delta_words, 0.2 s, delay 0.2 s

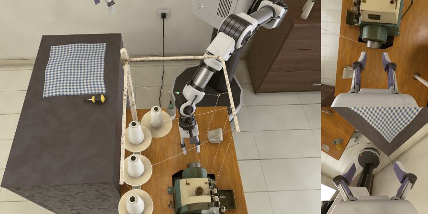R -238 727 937, 7 100 -6, -70 9 71, 96. L 127 1025 419, 16 88 -45, -99 11 -13, 42. Camera 1196, 0 85 52, 100 0 0

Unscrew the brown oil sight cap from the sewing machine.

R right 0 tipaway 0 L left 16 up 32 near 74 tipnear 16 cw 3 tipleft 3 open 5
